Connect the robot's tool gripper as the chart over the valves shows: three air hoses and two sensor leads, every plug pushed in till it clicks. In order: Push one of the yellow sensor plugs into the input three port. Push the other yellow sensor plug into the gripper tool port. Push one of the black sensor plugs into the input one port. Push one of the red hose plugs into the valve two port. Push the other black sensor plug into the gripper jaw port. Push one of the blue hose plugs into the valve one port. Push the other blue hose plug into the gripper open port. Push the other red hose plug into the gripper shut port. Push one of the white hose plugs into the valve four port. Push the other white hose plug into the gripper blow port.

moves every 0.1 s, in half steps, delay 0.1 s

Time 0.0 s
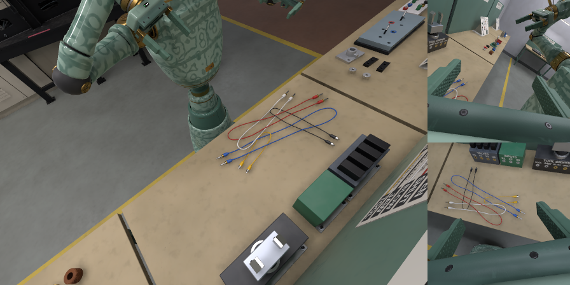C556 R463573385560574470455500411110e380574369 L542586447432506427429471564110e562614550

hold
B501497499
B503489497
B507478494
B510467492
B513457489
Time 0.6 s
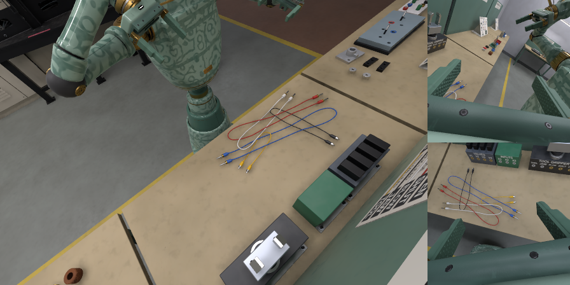C556 R458573379559574469454499411110e377574365 L538586440431506428430471565110e560614545

R496500496 B515450487
B517443485
B518439484
L496498498 B519437484
B519437484
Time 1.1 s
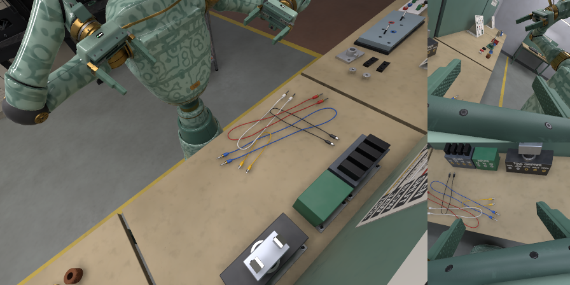C556 R440573354558574466450500413110e356574343 L523587411428506431433470568110e548614513

B518440484
B516444485
B515451488
B513459490
B509469492
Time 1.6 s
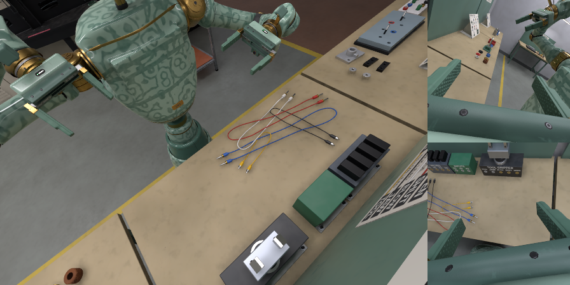C556 R414573323556574463445500416110e332574320 L500586376424506435437471572110e534614479

R504498506 B506480495
B503491498
hold
hold
hold
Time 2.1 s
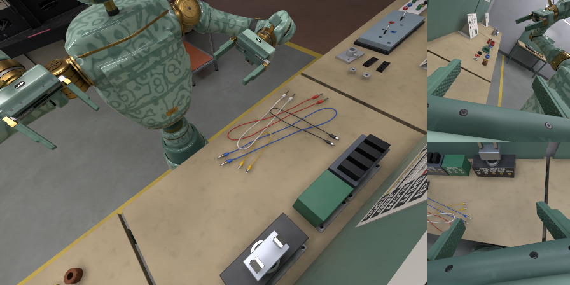C556 R409573317556574462444500417110e325574313 L495586369423506436438470572110e529614468

hold
hold
hold
hold
R500508500e500508500 L500508500e500508500
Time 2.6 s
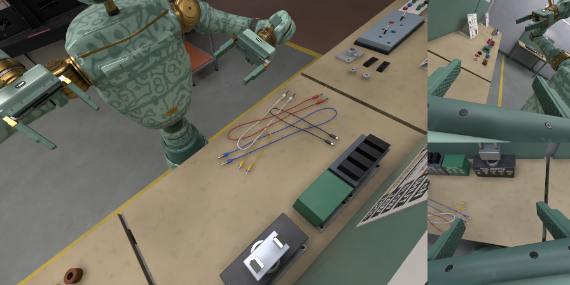C556 R409573317555574462444500417110e325574313 L495586369423506436438470572110e529614468

R500524498e500522498 L500524498e502522500
R500538498e500534496 L500538498e504536500
R502548498e498542498 L502548498e504544502
R502550500e498544498 L500550500e504544502
R500546502e500544496 L498546502500500500500e504542502
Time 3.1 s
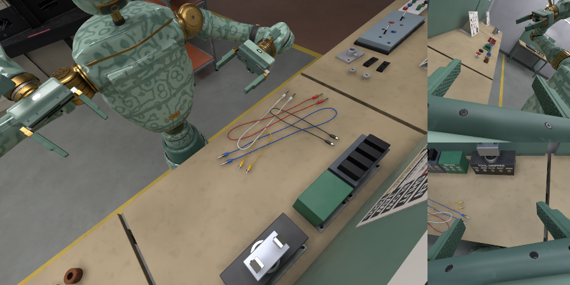C556 R409583317555574462444500417110e325581312 L496596368423506436438470572110e529621469

R498542502e502540494 L500540502e504540500
R498540500e502538494 L500538500e506540500
R500540500e504540494 L498540500e506540500
R498534502e506538490 L498534502e506540500
R498522504e511530488 L498522504e508534498
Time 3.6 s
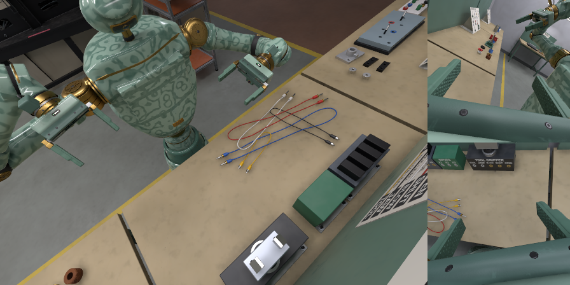C556 R409593317555574462444500417110e325593311 L496607368423506436438470572110e531633469

R498508504 L498506504
hold
hold
hold
hold
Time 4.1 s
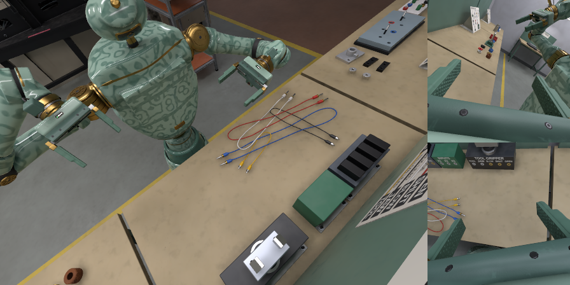C556 R409596318556574462444500417110e326596310 L495609369423506436438470572110e532637469

R511508478500502500460 L504522494500498494460
R522518457498502498460 L508544490503498488460
R529532439498504498460 L513562485505496484460
R531542427498506496460 L517574483507496482460
R532554423496506496460 L519584481509496478467
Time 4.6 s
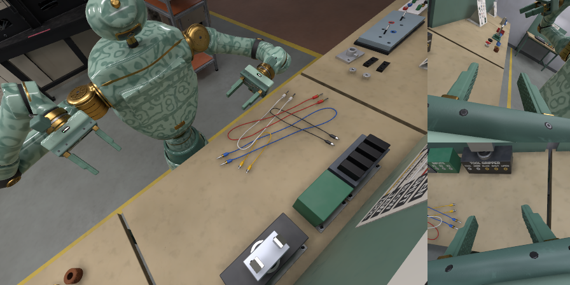C556 R414601307555573461442500418052e326599310 L497619366425514435434475570046e531637469

R530566421496508496500 L521592479509494476500
R524574421496508496500 L521594479509494476500
R520580425496508494500 L521594479509496474500
R513586431494508494500 L521594479509496474500
R509590434494508496500 L521594481511496476500
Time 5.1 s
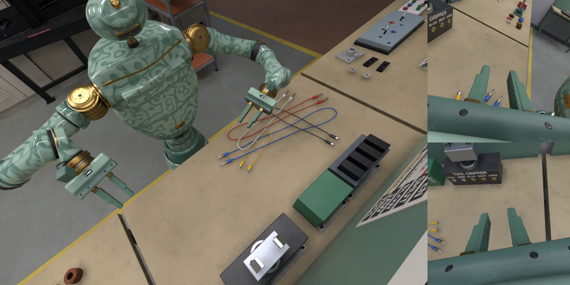C556 R420618289556571456438500422028e323607312 L503642361433533434427483566028e531639468

R505592440496508496500 L521594481511496476500
R503594444496506496500 L523594481511496476500
R501596446496506496500 L521592481511496476500
R498598450496506496500 L521590481513498479500
R496592456496506498500 L519580483511498480500
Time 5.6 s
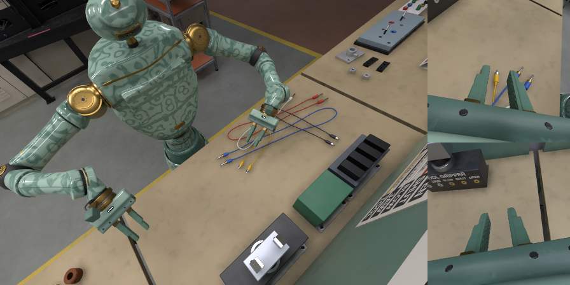C556 R422646272556567451433500426028e321613314 L509671355445554437422495563028e530642462

R496582460496506498500 L517568487509498482500
R495568468496506498500 L512552491509498486500
R495550478 L510538494506500490500
R497528488498502498500 L506522496502500494500
L502506500
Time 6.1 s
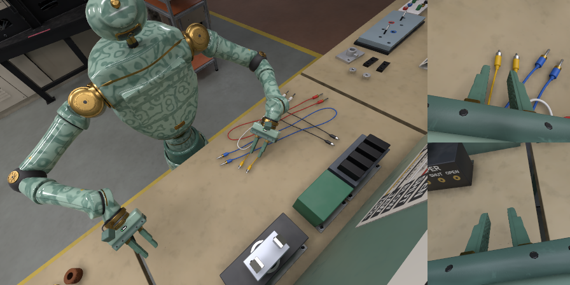C556 R421665263555565447431500428028e322621314 L512686351452565441422500562028e529645456

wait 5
R500498500
hold
hold
hold
L490508490500498500500
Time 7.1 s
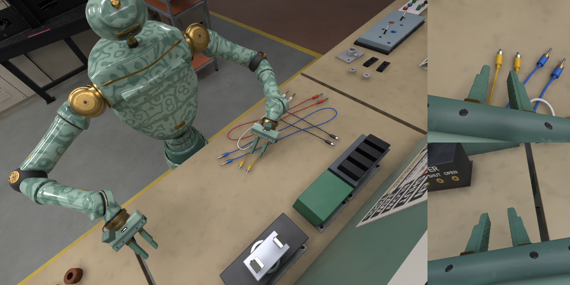C556 R421665263555564447430500428028e322621315 L512686351453565441422500562028e529645456

L481518477
L473526469502496500500
L471530469502494500500
L473532471
L479534477
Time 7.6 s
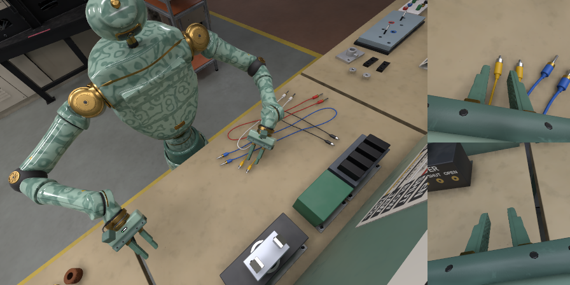C556 R421665263555564447430500428028e322621314 L507691345455566440420499560028e527649451

L487528483
L490520492
L494510496
hold
L500502500500498500472
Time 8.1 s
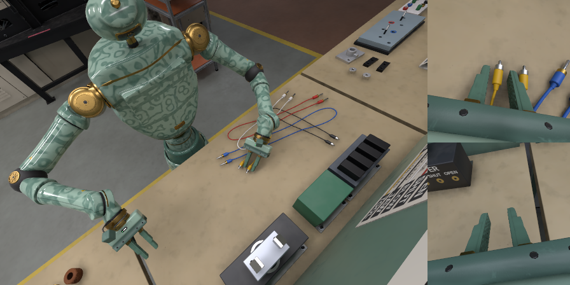C556 R421665263555564447430500428028e322621314 L504698341455566440420499559028e524653447

hold
hold
hold
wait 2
L498502500e506490496
Le522470493
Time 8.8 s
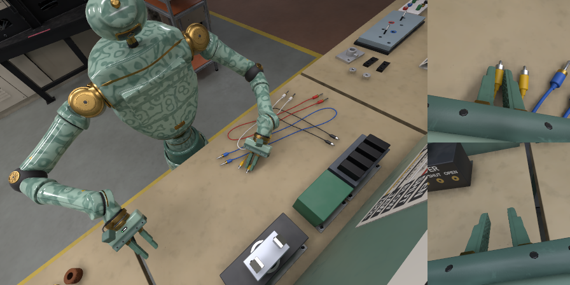C556 R421665263555564447430500428028e322621314 L504698341456566439419500559012e524653447

Le532454491
Le535448488
Le533446486
Le529446483
Le525448481
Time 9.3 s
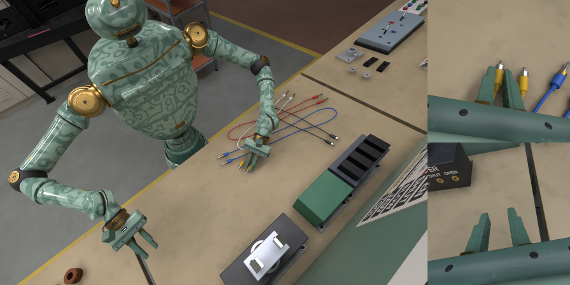C556 R421665263555564447430500428028e322621315 L504698341455565439419500559012e531642444

Le521448477
Le519450477
Le515452475
Le511454474
L500502502e509458474
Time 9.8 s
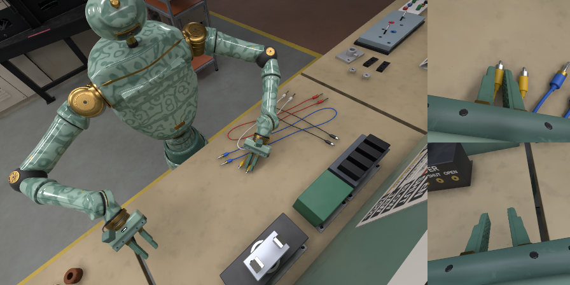C556 R421665263555564447430500428028e322621315 L504698341455565439419500559012e537629439

Le507462474
Le503464474
Le501468476
Le501472478
L500500502e501474480
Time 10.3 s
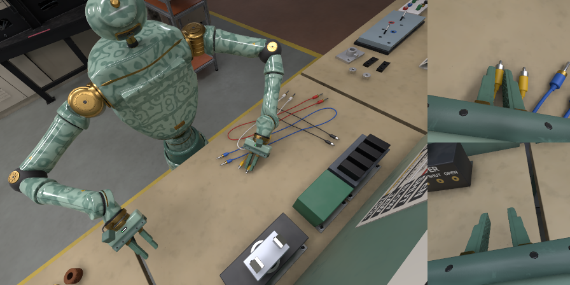C556 R421665263555564447430500428028e322621315 L504698341456566439419500559012e538619432

Le499476480
L500500500e497478480
Le497480480
L500498500e497478482
L500480500500496500500e500470492
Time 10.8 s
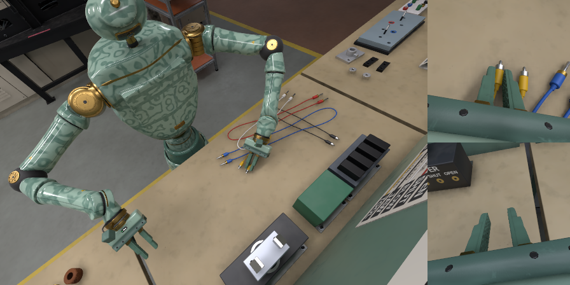C556 R421665263555564447430500428028e322621315 L504698341456566439419499559012e538613427

L502456498498490500500e506460508
L506440494498480500500
L513436489500472500500
L521448483500468500500
L529462477500466500500
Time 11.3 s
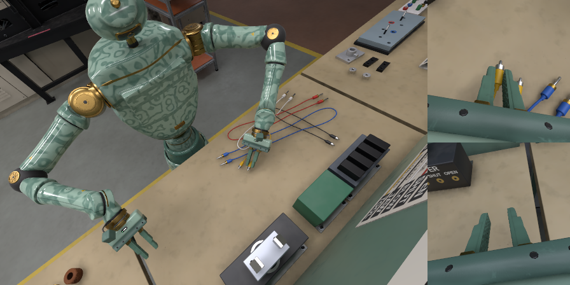C556 R421665263555564447430500428028e322621315 L506687340465566433412500547012e539602429

L533476474500464500500
L533486474500462500500
L537492472498462500500
L537498474498464500500
L537500474500464500500e497520488
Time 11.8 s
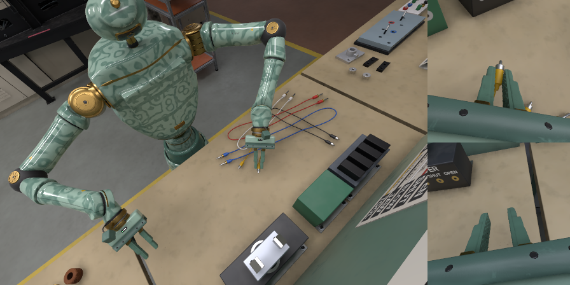C556 R421665263555564447430500428028e322621315 L515681333489566426401500514012e538599427

L539500472500462500500
L539502474500462498500
L539504472498462498500
L541506470498462500500
L539508470500464500500
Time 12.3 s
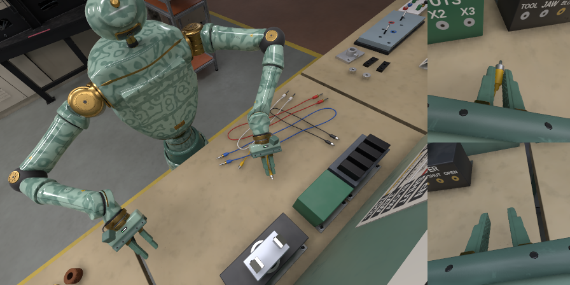C556 R421665263555564447430500428028e322621315 L524681326513566426401500483012e537604422

L542510468500464498500
L542514468500464498500
L537514470500466500500
L531516471500472500500
L525514475500480498500
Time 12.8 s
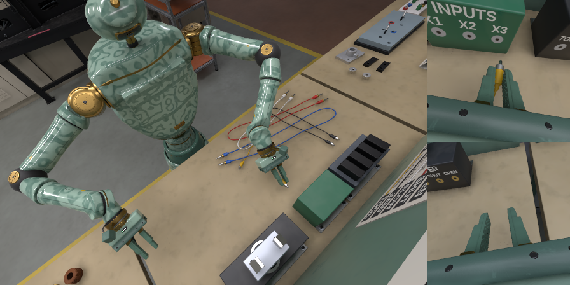C556 R421665263555564447430500428028e322621315 L536685316539566436414500448012e531609411

L519512481500486498500
L510506490498492500500
hold
L500498500
L500498500
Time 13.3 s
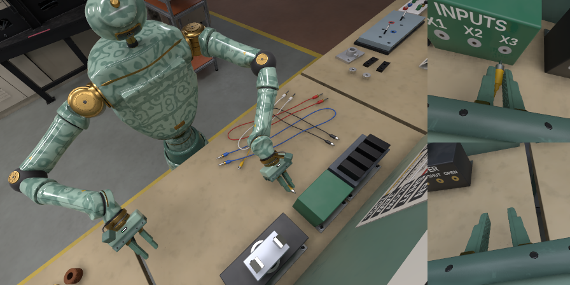C556 R421665263555564447430500428028e322621315 L541688312546565440421500439012e527613405

hold
hold
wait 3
L502498492504498502500
L507496482
L509496482502498502500
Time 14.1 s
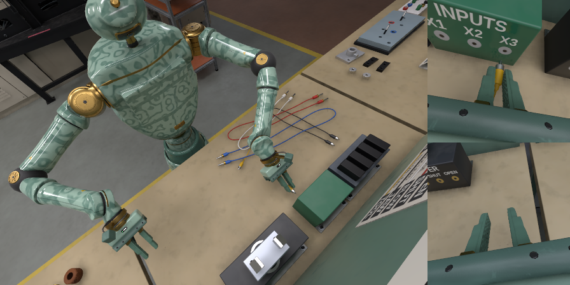C556 R421665263555564447430500428028e322621315 L541688311546566441421500438012e526612404

L507496486
L508498490500500500500
L508498490
L508498490
L511498486
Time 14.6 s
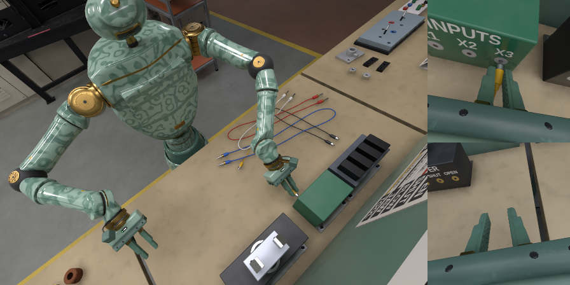C556 R421665263555564447430500428028e322621315 L543687307546567442422500438012e524613401

L513500485
L515500485
L513500487
hold
hold
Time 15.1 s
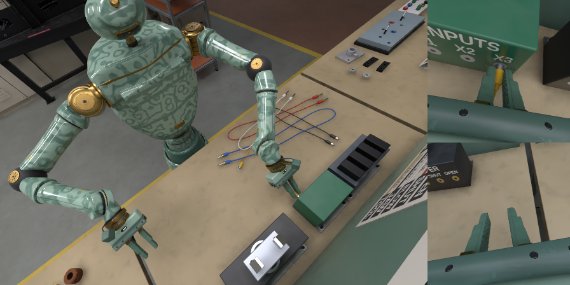C556 R421665263555564447430500428028e322621315 L544687306546568443422500438012e522613400

hold
hold
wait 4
L504500496
L500500500
hold
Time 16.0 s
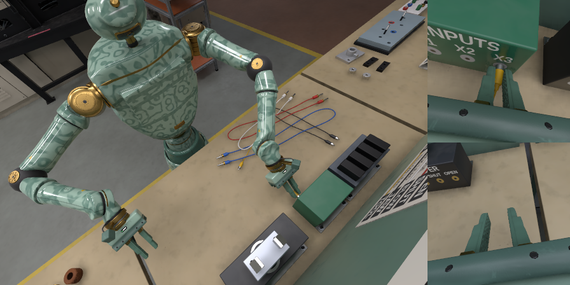C556 R421665263555564447430500428028e322621315 L544687306546568442422500438012e523613400

L498500500
hold
hold
hold
L500500500500500500516
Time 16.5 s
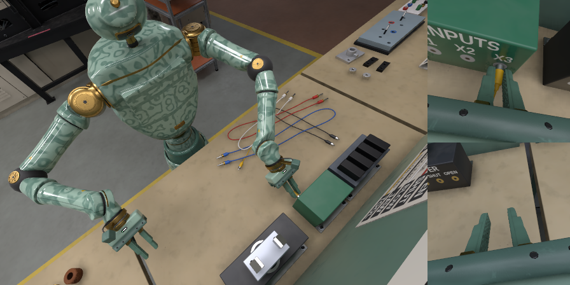C556 R421665263555564447430500428028e322621315 L544687306546567442422500438012e523613400

hold
hold
L500498502
L494490508500504500500
L483476517500510500500
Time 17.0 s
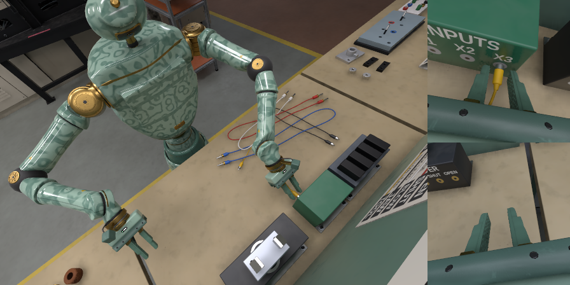C556 R421665263555564447430500428028e322621315 L544687306546567442421500438028e523613400

L473466531500516500500
L464460542500524500500
L458464552500528502500
L453472558500532502500
L453482560500536500500
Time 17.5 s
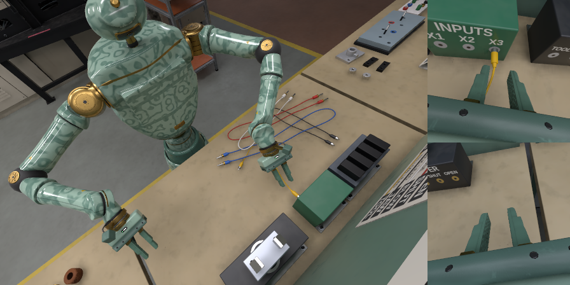C556 R421665263555564447430500428028e322621315 L535678316534567434411500455028e532605411

L455492562500536500500
L455498562500536500500
L457500562500536500500
L457502562500536502500
L455502562500538502500
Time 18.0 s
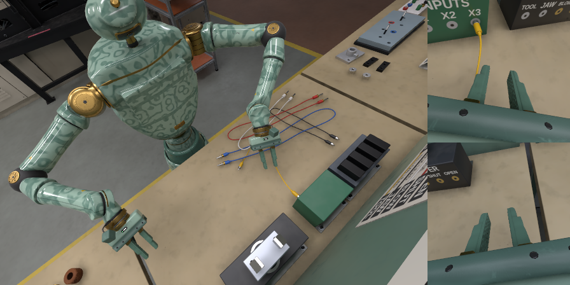C556 R421665263555564447430500428028e322621315 L524677333511567426401501486028e539601429

L455500564500538500500
L455500564500536500500
L457504562500536500500
L457508556500536502500
L460512548500536502500
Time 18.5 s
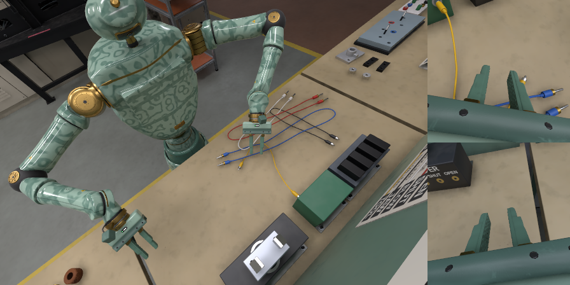C556 R421665263555564447430500428028e322621315 L512677350486567427402501519028e541598444

L462516540500536500500
L469520529502534500500
L475522517502530500500
L480522507500524500500
L486522499500518502500
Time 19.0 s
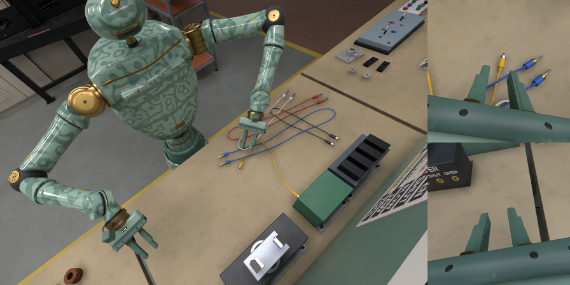C556 R421665263555564447430500428028e322621315 L504682357466567434411500546028e541596444

L492514498500512502500
hold
hold
L498500502
hold
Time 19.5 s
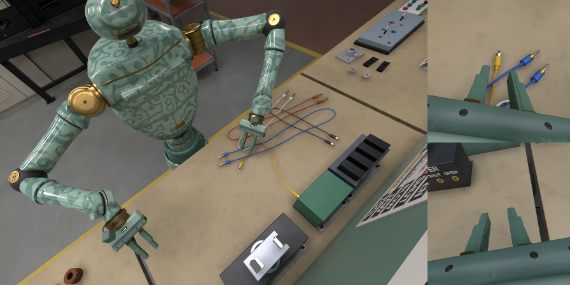C556 R421665263555564447430500428028e322621315 L502685357459566437416500554028e541598441

L500500500
L496504494
L489516483500498500500
L483526473500496498500
L480534465500496498500
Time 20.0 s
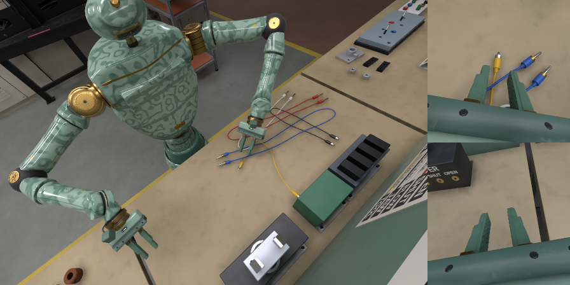C556 R421665263555564447430500428028e322621315 L501687355460566437415500553028e541600439

L480536465
L483536471500498500500
L487532479
L491526488
L496518494
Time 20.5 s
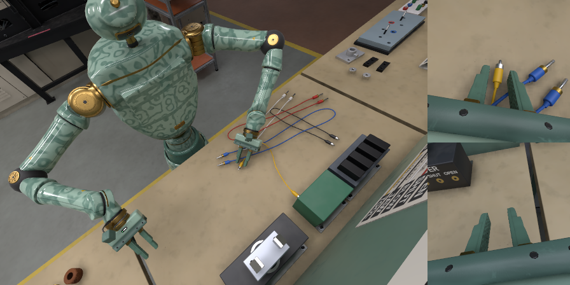C556 R421665263555564447430500428028e322621315 L496697347461567436414500552028e539610431

hold
hold
hold
L500502500500498500471
hold
hold
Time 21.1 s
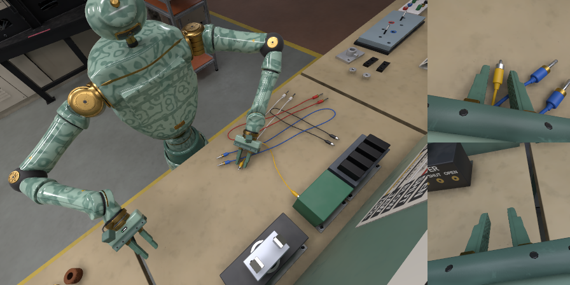C556 R421665263555564447430500428028e322621315 L496698346462566436414500551023e539612431

hold
hold
hold
L500482498500496498500
L500458496500490498500
L502438490500482500500
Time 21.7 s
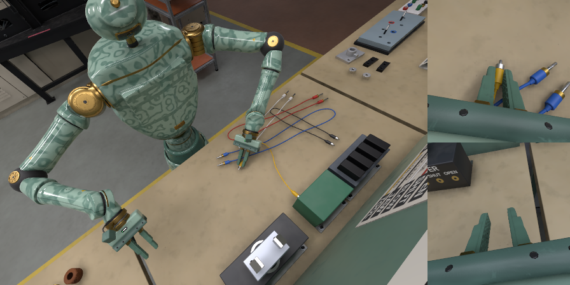C556 R421665263555564447430500428028e322621315 L496695346464567435413501549012e539611431

L505432484500476502500
L509442468500470500500
L512460453500466500500
L515476443500466500500
L515488439500466500500
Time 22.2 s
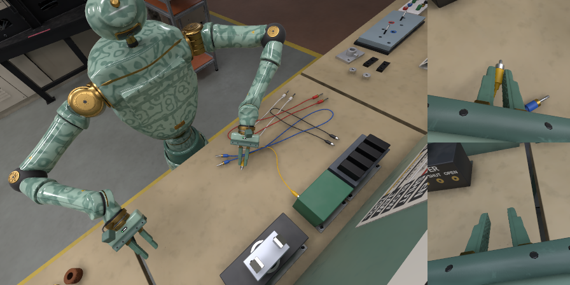C556 R421665263555564447430500428028e322621315 L498682338481567428403500525012e539603430

L517494437498464500500e486528457
L517498437498464498500e482532453
L517500437500464498500
L517500437500464500500
L515500437498464500500
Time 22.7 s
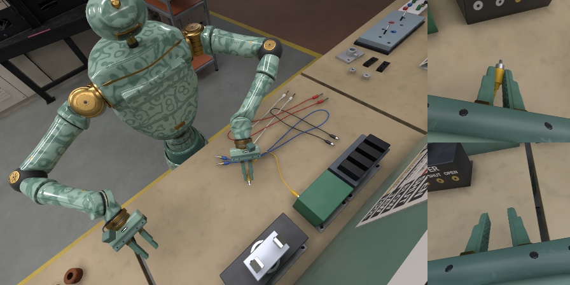C556 R421665263555564447430500428028e322621314 L503681320506567426400500492012e534609417

L517502437498464500500
L519504437500464500500
L521506439500466498500
L525510443498466498500
L526514447498466500500
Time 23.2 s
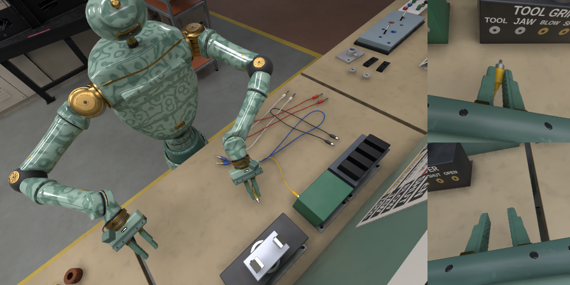C556 R421665263555564447430500428028e322621314 L508682303530567432408500460012e523614400

L528516453500470500500
L526516461500476498500
L521516471500482498500
L517512481500486500500
L510506490
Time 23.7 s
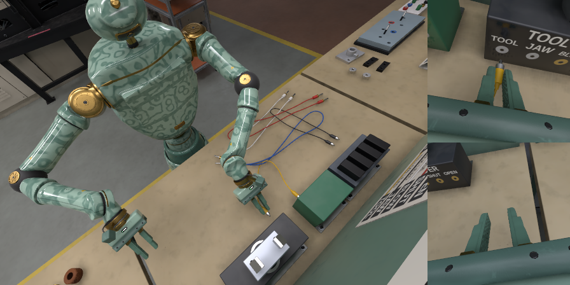C556 R421665263555564447430500428028e322621314 L514687292545567441420500440012e510620389

hold
hold
hold
hold
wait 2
L502500496500498500500
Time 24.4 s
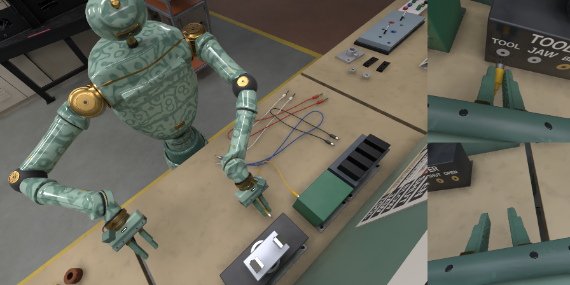C556 R421665263555564447430500428028e322621315 L515687291546567441421500439012e508621388

L504500490
L507500488502500500500
L506500490
L508498490
L508498490
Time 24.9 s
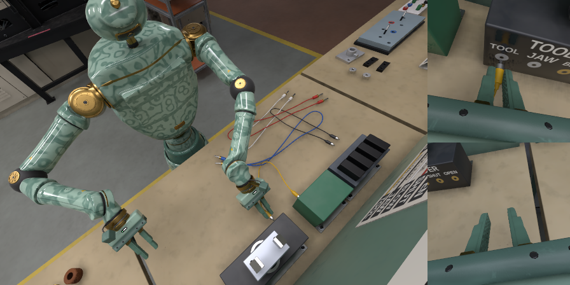C556 R421665263555564447430500428028e322621315 L516687289546568442421501438012e505622386

L509498488
L511500488
L513500487498500500500
L515500485
hold
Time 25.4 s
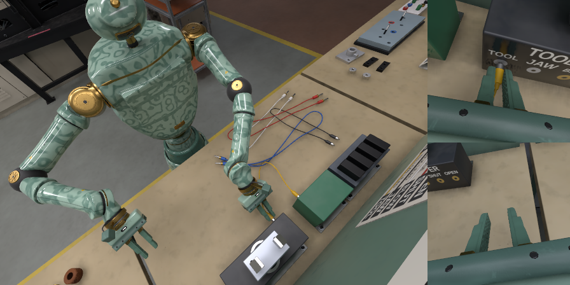C556 R421665263555564446430500428028e322621315 L518687287545568442421500438012e503623385

hold
hold
R500500498
hold
L504500496
L500500502
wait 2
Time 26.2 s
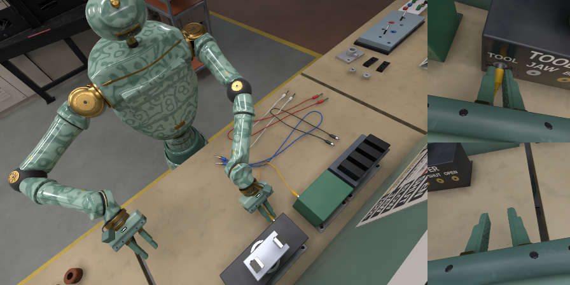C556 R421665263555564447430500428028e322621315 L518687286546568442421500438012e503623385

hold
hold
L500500502500500500516
hold
hold
